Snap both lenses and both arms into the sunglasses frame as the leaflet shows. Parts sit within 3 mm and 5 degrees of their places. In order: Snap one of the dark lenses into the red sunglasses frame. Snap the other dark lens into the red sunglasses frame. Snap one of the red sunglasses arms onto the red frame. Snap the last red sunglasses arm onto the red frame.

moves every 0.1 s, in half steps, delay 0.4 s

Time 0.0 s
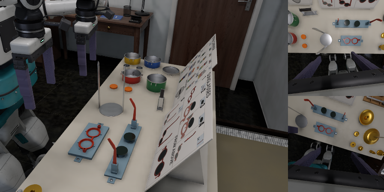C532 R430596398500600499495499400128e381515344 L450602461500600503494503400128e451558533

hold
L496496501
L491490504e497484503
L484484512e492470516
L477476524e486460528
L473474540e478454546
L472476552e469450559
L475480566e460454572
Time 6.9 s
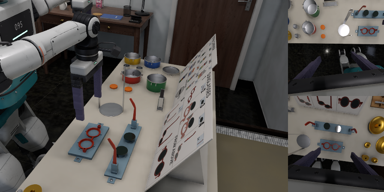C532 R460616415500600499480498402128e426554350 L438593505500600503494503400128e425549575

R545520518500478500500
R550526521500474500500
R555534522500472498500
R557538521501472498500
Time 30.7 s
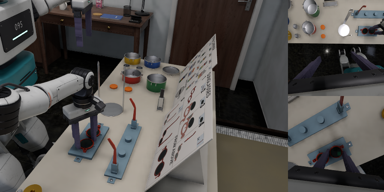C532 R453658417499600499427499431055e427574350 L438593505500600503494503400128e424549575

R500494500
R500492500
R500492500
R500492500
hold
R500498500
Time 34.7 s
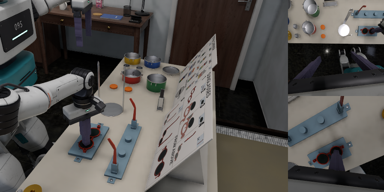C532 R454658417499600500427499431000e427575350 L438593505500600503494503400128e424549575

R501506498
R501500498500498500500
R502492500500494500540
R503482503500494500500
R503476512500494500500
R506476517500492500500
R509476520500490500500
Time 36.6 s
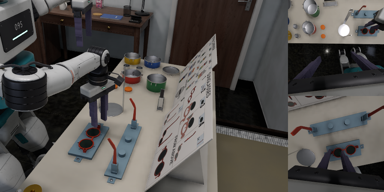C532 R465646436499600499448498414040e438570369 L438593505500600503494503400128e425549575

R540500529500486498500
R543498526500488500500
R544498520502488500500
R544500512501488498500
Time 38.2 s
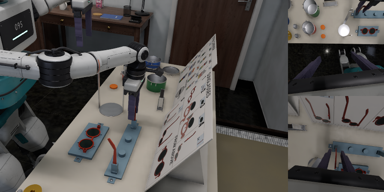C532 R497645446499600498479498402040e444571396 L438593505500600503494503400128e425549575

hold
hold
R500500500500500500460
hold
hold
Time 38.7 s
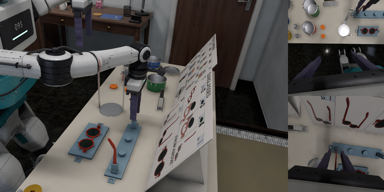C532 R498645446499600498480498402040e444571396 L438593505500600503494503400128e424549575

hold
hold
hold
hold
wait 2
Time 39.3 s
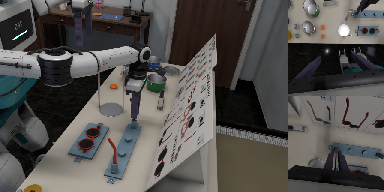C532 R498645446499600498480498402004e444571396 L438593505500600503494503400128e424549575

hold
R498498500
R498496500
R498490499
R498486499
R498480500
R498476500
R498472500
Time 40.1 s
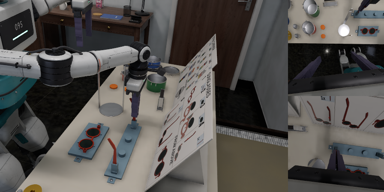C532 R498644446499600498480498402003e444571396 L438593505500600503494503400128e424549575

R498470499
R498468500
R496466501
R487470499
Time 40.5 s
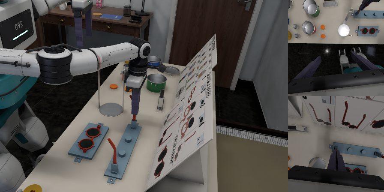C532 R498640446500600499480498402003e444568395 L438593505500600503494503400128e424549575

R474476496500498500500
R466484494
R459492493
R457496494
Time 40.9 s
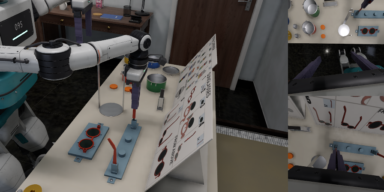C532 R497633446499600498480498402003e444566396 L438593505500600503494503400128e424549575

R455496494
R455498494
R455500492
R457502492
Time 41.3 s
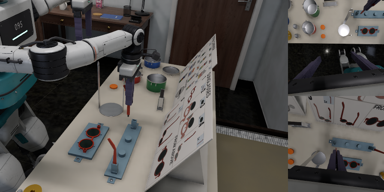C532 R489630444500600498481498402003e443563386 L438593505500600503494503400128e424549575

R457504492
R459506493e492492475
R462508495e492494477
R466510494
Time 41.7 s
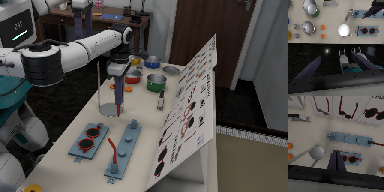C532 R479629443500600498480498402003e441563379 L438593505500600503494503400128e424549575

R468514495500498502500
R472514494
R476514495
R481516496
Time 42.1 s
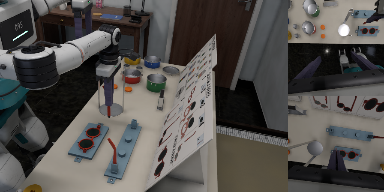C532 R471631442500600499481499402003e440562375 L438593505500600503494503400128e424549575

R483518498
R489518498
R494516499
R498510499
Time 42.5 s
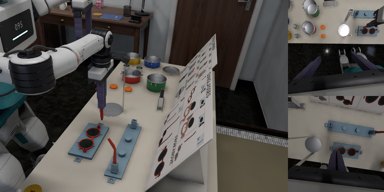C532 R465634441499600499481499402003e439564372 L438593505500600503494503400128e424549575

R500506500
R500502500
hold
hold
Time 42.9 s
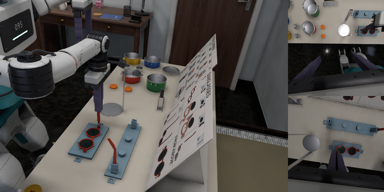C532 R463638440499600499481499402003e439565371 L438593505500600503494503400128e424549575

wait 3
R500502500
hold
R500504500
R500504500
R500506500
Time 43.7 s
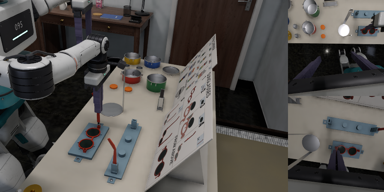C532 R463638440499600499481499402003e439566371 L438593505500600503494503400128e424549575

R500506500
R502506500
R502506501
R500506502
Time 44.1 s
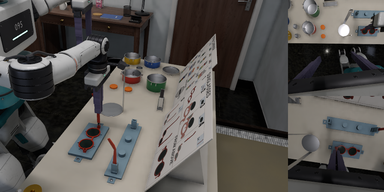C532 R463639440499600499481499402003e439566371 L438593505500600503494503400128e424549575

R500506500
R500506498
R500506500
R500506500
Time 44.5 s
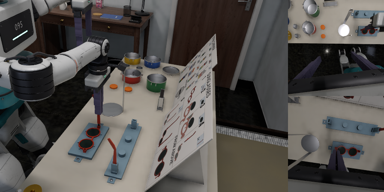C532 R463640440499600499481499402003e439567371 L438593505500600503494503400128e424549575

R500506500
R500506500
R500504500
R500504500
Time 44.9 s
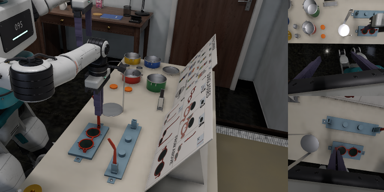C532 R463642440499600499481499402003e439568371 L438593505500600503494503400128e424549575

R500506500
R500508500
R500500500
hold
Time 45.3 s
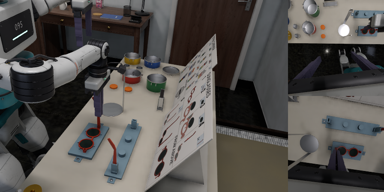C532 R463642440499600499481499402003e439568371 L438593505500600503494503400128e424549575

hold
hold
hold
hold
R501502498500500498500
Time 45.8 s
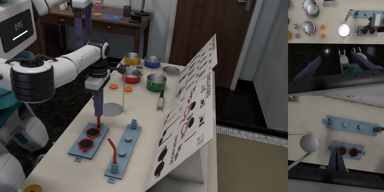C532 R463643440499600499481499402003e439568371 L438593505500600503494503400128e424550575

hold
R500504498
R500506500
R500508498
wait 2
R500506498
R502504500
R502502500
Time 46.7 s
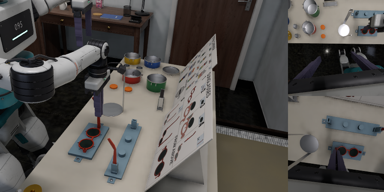C532 R463643440499600499481499402003e439568371 L438593505500600503494503400128e424549575

R502498500
hold
R500496500
hold
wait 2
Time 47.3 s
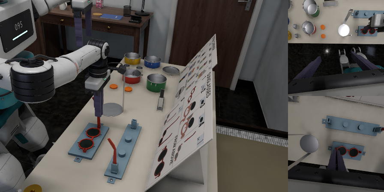C532 R463643440499600499481499402003e439568371 L438593505500600503494503400128e424550575

R500502500
hold
R500504500
R500504500500500500537
hold
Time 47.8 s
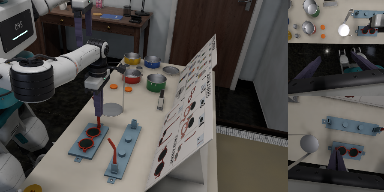C532 R463642440500600499481499402003e439568371 L438593505500600503494503400128e424549575

hold
hold
hold
hold
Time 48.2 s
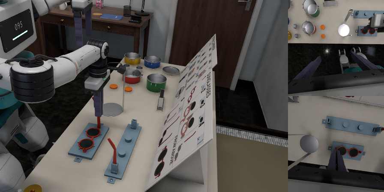C532 R463643440500600499481499402003e439568371 L438593505500600503494503400128e424549575

hold
hold
R503500497
R507500496
R512500497
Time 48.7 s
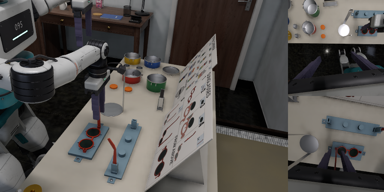C532 R463643440500600499481499402040e439568371 L438593505500600503494503400128e424549575

R517500496
R523500492
R526502488
R523502478
R519502467
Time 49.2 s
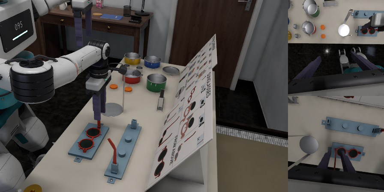C532 R465643440500600499481499402040e439568371 L438593505500600503494503400128e424549575

R510502458
R503504454
R498504451
R498502449
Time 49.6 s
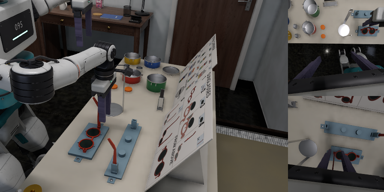C532 R470643436499600499481499402040e438568369 L438593505500600503494503400128e424549575

R493502446
R491502445
R491502445
R491502445
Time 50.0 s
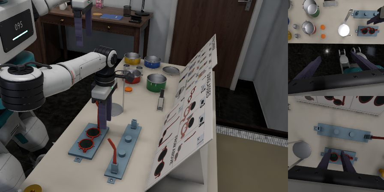C532 R471644426500600499481499402040e434569361 L438593505500600503494503400128e424549575

R493502444
R495502444500502500500
R497502445
R499504447
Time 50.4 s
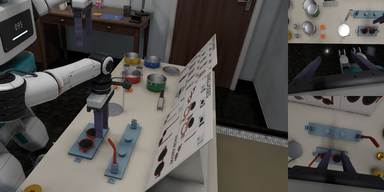C532 R469644414500600499481499402040e428569351 L438593505500600503494503400128e424550575

R506502449
R513502454
R523500459
R533500465
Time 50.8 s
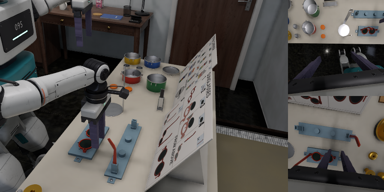C532 R468645401500600499480499402040e421569343 L438593505500600503494503400128e424550575

R537500476e510494508
R535500485498502500500
R535498491
R532500494
